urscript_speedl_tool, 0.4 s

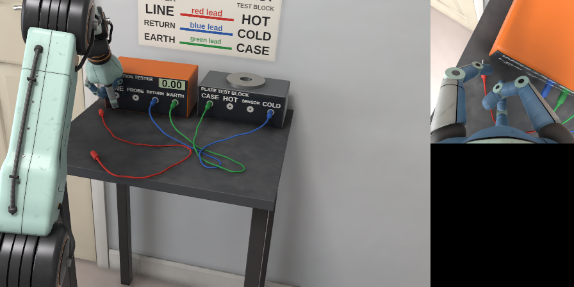R -250 511 1211, 9 89 45, 98 0 -19, 31, tips 0 -26 140, -18 -10 95, -21 12 147. Camera 1366, 3 47 88, 100 -6 0

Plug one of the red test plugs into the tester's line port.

speedl(in_tool([-0.007, -0.006, 0.001, 0.03, 0.01, -0.13]), a=5)
rq_move(201)
set_thumb([0.000, 0.000, 0.000])
set_index([0.000, 0.000, 0.000])
set_middle([0.000, 0.000, 0.000])
